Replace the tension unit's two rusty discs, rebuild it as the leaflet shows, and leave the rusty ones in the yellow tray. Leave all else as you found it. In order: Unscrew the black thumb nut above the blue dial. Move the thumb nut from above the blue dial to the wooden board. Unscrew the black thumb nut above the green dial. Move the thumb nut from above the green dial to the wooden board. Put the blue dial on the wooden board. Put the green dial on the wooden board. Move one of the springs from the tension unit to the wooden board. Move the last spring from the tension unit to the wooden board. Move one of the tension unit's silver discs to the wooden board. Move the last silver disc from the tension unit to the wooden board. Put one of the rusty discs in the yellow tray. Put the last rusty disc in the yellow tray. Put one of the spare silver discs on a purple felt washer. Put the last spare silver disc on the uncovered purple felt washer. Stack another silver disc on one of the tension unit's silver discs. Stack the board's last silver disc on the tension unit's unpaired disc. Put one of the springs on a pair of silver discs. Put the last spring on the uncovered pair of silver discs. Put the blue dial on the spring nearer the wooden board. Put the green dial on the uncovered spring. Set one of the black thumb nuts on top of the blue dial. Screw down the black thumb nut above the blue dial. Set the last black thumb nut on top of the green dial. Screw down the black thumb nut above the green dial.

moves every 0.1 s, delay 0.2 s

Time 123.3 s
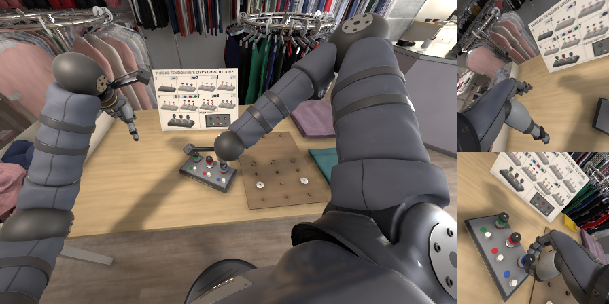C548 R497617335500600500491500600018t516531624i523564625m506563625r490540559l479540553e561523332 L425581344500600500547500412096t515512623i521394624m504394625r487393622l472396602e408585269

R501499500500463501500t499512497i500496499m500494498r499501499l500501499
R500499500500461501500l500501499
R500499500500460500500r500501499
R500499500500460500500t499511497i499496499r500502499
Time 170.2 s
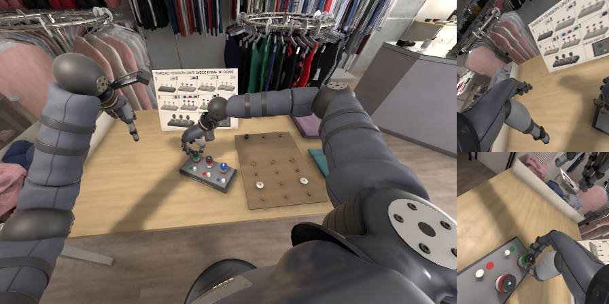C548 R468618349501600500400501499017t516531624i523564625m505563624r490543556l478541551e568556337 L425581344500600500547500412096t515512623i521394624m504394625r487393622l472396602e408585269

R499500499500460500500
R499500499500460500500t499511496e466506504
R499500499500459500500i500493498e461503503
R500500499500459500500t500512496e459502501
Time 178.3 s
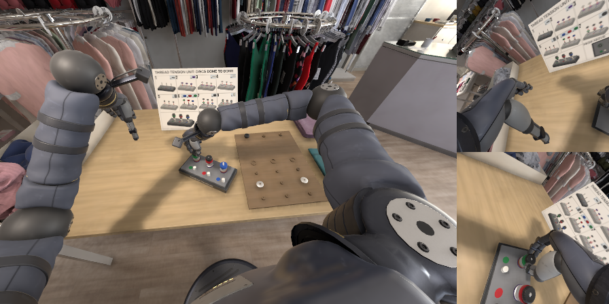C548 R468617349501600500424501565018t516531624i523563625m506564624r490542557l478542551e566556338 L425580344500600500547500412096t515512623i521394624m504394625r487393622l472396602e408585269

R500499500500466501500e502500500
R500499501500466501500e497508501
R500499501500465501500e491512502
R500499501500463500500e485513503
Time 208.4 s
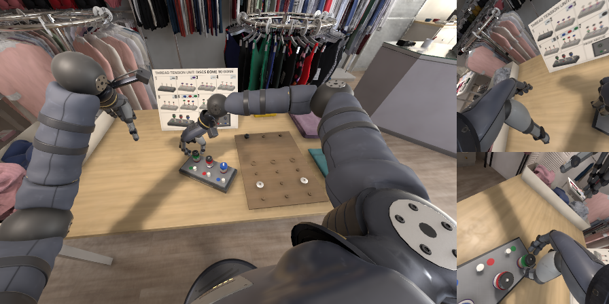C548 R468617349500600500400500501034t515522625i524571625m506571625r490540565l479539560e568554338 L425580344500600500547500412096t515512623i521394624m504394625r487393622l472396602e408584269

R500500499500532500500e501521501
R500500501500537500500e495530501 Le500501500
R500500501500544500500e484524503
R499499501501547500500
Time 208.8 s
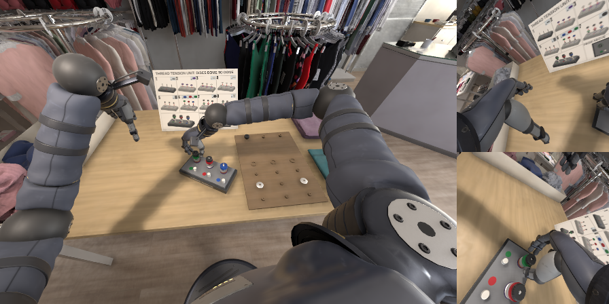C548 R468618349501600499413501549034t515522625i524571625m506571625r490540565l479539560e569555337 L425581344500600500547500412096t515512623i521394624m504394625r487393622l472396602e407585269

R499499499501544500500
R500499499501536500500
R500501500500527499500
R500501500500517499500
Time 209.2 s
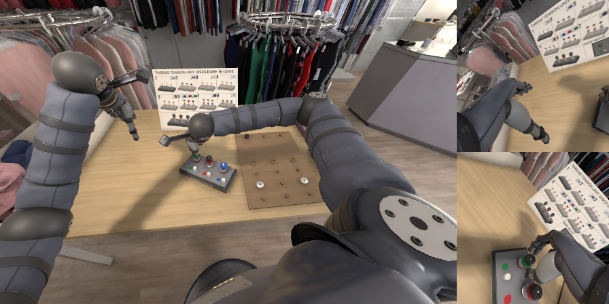C548 R468617349499600500461500592034t515522625i524571625m506571625r490540565l479539560e560562339 L425580344500600500547500412096t515512623i521394624m504394625r487393622l472396602e408585269

hold
hold
Rt500502500m500499500
Rt500503500
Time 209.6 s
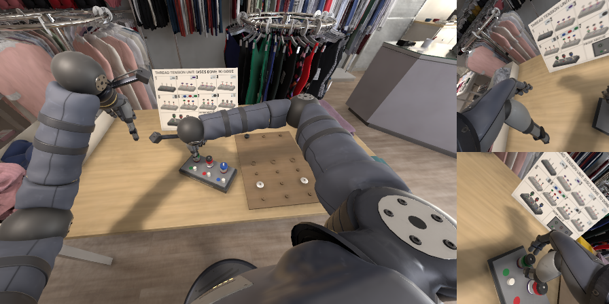C548 R468617349499600500481500598034t515522625i524571625m506571625r490540565l479539560e553564339 L425580344500600500547500412096t515512623i521394624m504394625r487393622l472396602e408585269

Rt501507498i500497499m500497499l500500499
Rt500503500i500496500m500496500l501500500
Rt500504499i500499500m500498500l500500499
Rt501509498i500497499m500497499r500501498l500500498
Rt501516496i499493499m500493498r500500497
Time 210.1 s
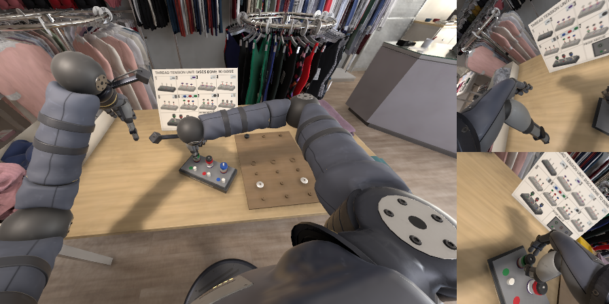C548 R468617349500600500481500598026t515527624i524569625m506568625r490540565l479539559e553564339 L425580344500600500547500412096t515512623i521394624m504394625r487393622l472396602e408585269

Rt501512497i499495499m500495498l501500497
Rt501513496i499496499m500496498r499500497
Rl501501498
R500499502t501514496i500495499m499494499r500500497l500500498
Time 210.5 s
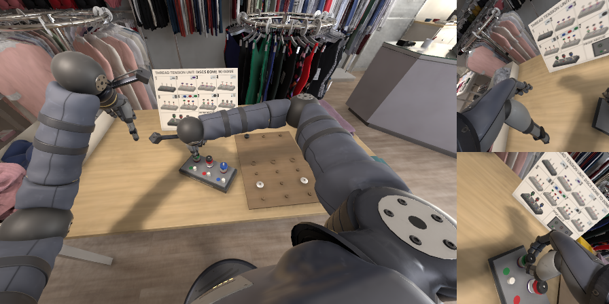C548 R468617349500600500481500598019t516531623i523565625m506565624r491540563l479539557e553564339 L425580344500600500547500412096t515512623i521394624m504394625r487393622l472396602e408585269

R500498502500496500500r500501497l500500498
R500498502500489500500l500500498
R500499501500480500500m500495498r500501497l500501498e518494499
R500499501500472500500e524493498
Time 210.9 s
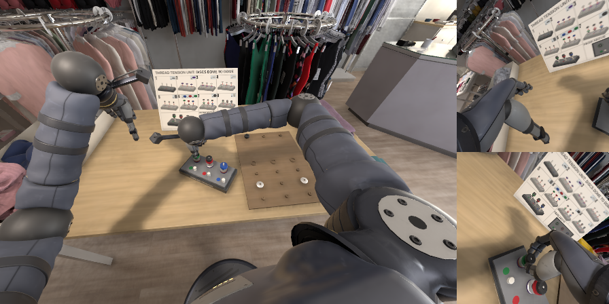C548 R468617349500600500476500597018t516531624i523564624m506564624r490541559l479539554e553564339 L425580344500600500547500412096t515512623i521394624m504394625r487393622l472396602e408585269

R500499501500466500500r500501498l500501499e528496496
R499499501500461500500l500501499e528497495
R499499501500459501500e524496495
R500500500500459501500e520495496
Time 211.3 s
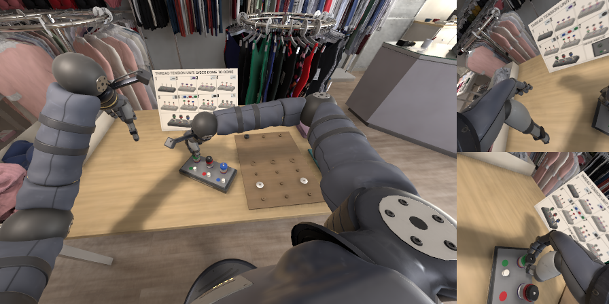C548 R468618349501600500436501577018t516531624i523564624m506564624r490542557l478541552e562563338 L425581344500600500547500412096t515512623i521394624m504394625r487393622l472396602e407586269

R500500500500460501500
R499499500499462501500
R499499500499463501500
R499500500500462501500t500516495i499495499m500494498r499501499
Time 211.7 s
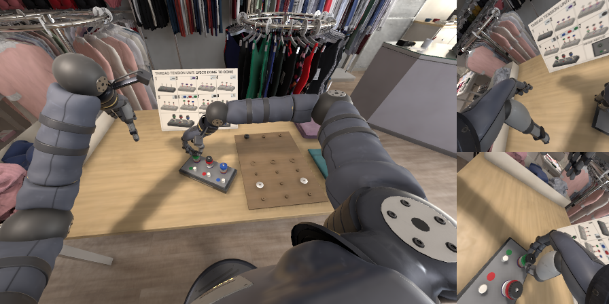C548 R468618349501600500404501526018t516531624i523564624m506564624r490542556l478541551e570560337 L425581344500600500547500412096t515512623i521394624m504394625r487393622l472396602e407585269

R499500500500461500500
R499500500500460500500
R499500500500460500500
R499500500500459500500
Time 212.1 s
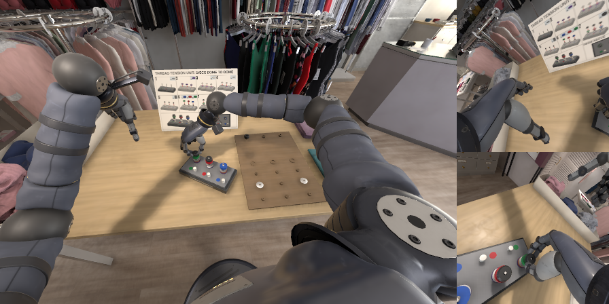C548 R468618349500600500405500469018t516532624i523564625m506564624r490543556l478541551e567564337 L425581344500600500547500412096t515512623i521394624m504394625r487393622l472396602e407585269

R499500500500459500500e462502503
R499500500500459500500e459498502
R499500499500459499500e457497500
R499500499501459499500t499515496e456497498
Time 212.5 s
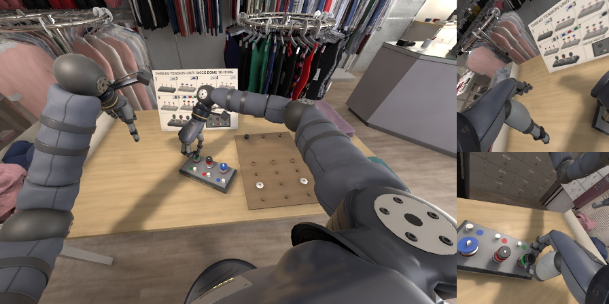C548 R468618350499600500440499420017t516532624i523564625m506564624r489543556l478541551e553567339 L425581344500600500547500412096t515512623i521394624m504394625r487393622l472396602e407585269

R499500499501459499500e457496495
R500500498501459499500e458495494
R500500498501460498500e462494492
R500500498500463498500t498513496e467489492
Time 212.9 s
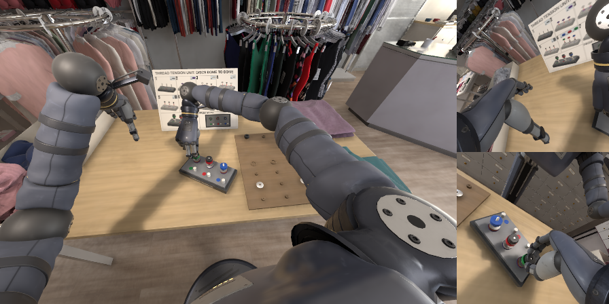C548 R468617350499600500497500400017t516532624i523564625m506564624r489543556l478541551e535566338 L425581344500600500547500412096t515512623i521394624m504394625r487393622l472396602e407585269

R500500498500468499500t498512496i500496499m500496499e476488493
R500500498501475499500i500497499e483493495
R500500499501483499500t498511496e490497496
hold
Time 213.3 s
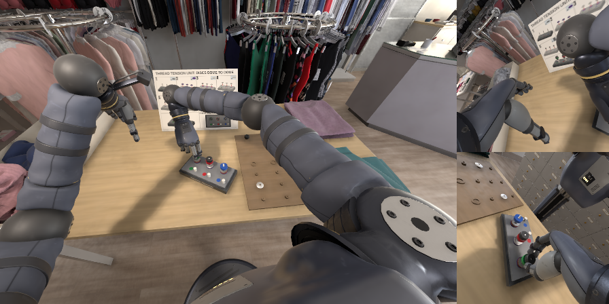C548 R468618350499600499547500412018t516531624i523564625m506564625r489543556l478541551e522562335 L425581343500600500547500412096t515512623i521394624m504394625r487393622l472396602e408586268

Rt498513496
R501500498501499499500t499515496i499495499m500494498
hold
Rt499516495
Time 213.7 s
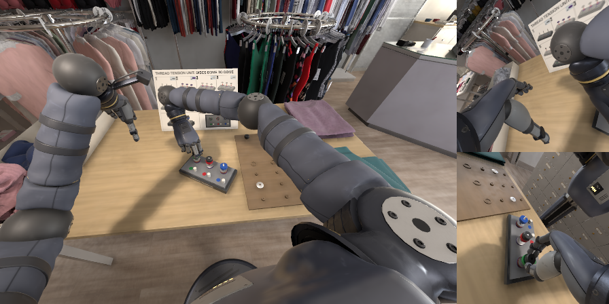C548 R468617350499600499556500417018t515531624i524564625m506564625r489543556l478541551e519561334 L425581343500600500547500412096t515512623i521394624m504394625r487393622l472396602e408585269

Rt499510497i500498499m500497499
Rt500502500i500499500m500499500
R500501499500500499500t500499500i500501500m500501500
Rt500498500i500503500m500503500
Rt500497500i500504500m500504500
R501500499t499494500i500505500m500505500r500499501l500499501
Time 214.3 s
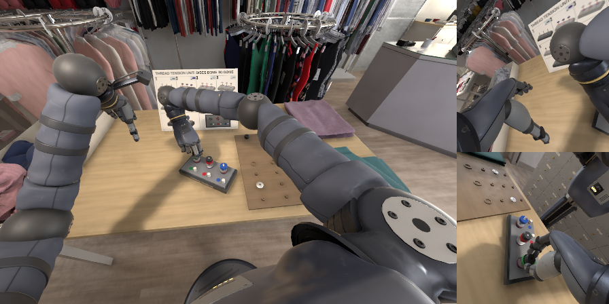C548 R468618350499600499557500418020t516529625i524564625m506565625r489543556l478541551e519561334 L425581344500600500547500412096t515512623i521394624m504394625r487393622l472396602e407585269

Rt499494499m500504500r500499502l500499504
Rt500496499i500503500r500498506l500499503
Rt500499500r500499504l501499506
Rl501499504
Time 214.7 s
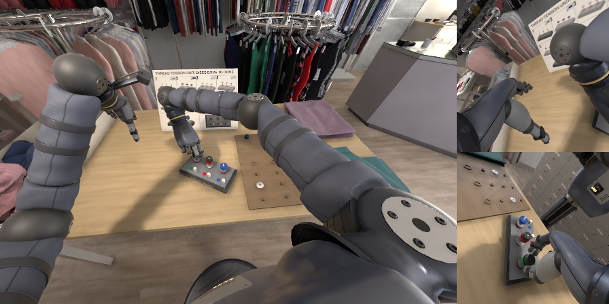C548 R468618349500600500557500418032t515523624i524569625m506570625r490542558l478540553e519561334 L425581344500600500547500412096t515512623i521394624m504394625r487393622l472396602e408585269

Rr500500502l501499504
R500501500
R500501500500503500500r500500502
R500500500500511500500r500500502
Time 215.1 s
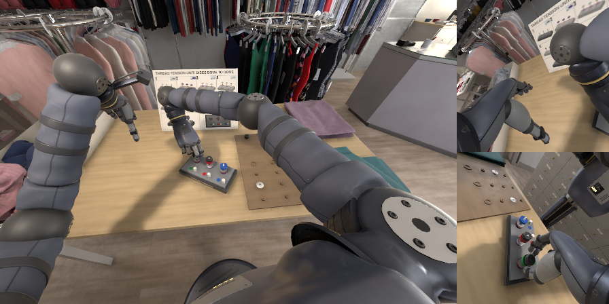C548 R468618349500600500557500418033t515523624i524571625m506571625r490541562l478539559e519561334 L425581344500600500547500412096t515512623i521394624m504394625r487393622l472396602e408585269

R500500500500520500500r500500502
R500501500500531500500r500500502
R501500501500540500500e531503509
R501499501500545500500e541501509
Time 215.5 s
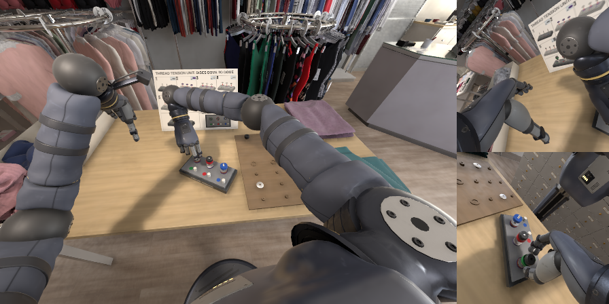C548 R468618349500600500537500407033t515523624i524571625m506571625r490541565l479539559e522562335 L425581344500600500547500412096t515512623i521394624m504394625r487393622l472396602e408585269

R501499500500548500500r500500501e548502508
R500499499500549501500e552502506
R500499500500549501500e552501503
R500499500500549501500e549498500
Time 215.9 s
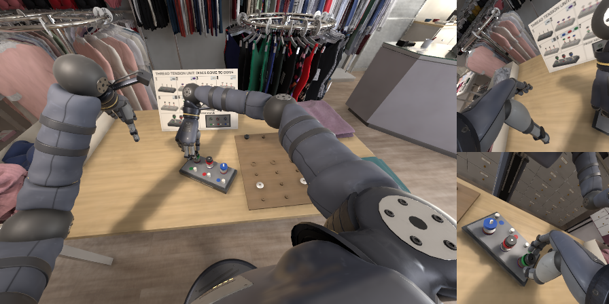C548 R468618350501600500468501405033t515523624i524571625m506571625r490540566l479539559e538564339 L425581344500600500547500412096t515512623i521394624m504394625r487393622l472396602e408585269

R500499500500549501500e546494497
R500499500500549501500e541489495
R500500499500546501500e531480496
R500500499500540501500e522477496
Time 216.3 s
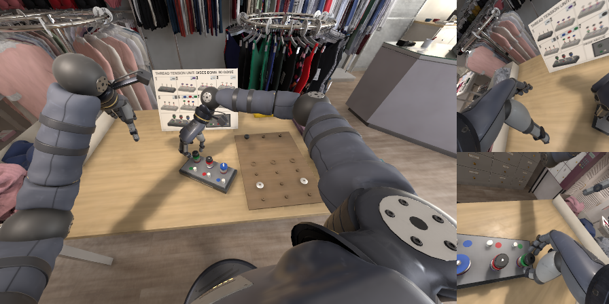C548 R468618350501600500412501452033t515523624i524571625m506571625r490540566l479539559e559563339 L425581344500600500547500412096t515512623i521394624m504394625r487393622l472396602e407585269

R500500499500535501500
R500499500500532501500
R500500499500532500500e504497499
R500500499500533499500e500514501
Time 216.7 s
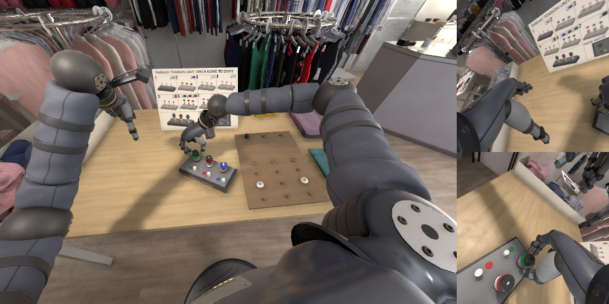C548 R468617350500600500400500510033t515523624i524571625m506571625r490540566l479539559e569553337 L425580343500600500547500412096t515512623i521394624m504394625r487393622l472396602e408584269

R500500499500535500500e497527501 Le500499499
R500500500501542500500e488527502
R500500500500546500500e477517504
R499499500500545500500e469507505
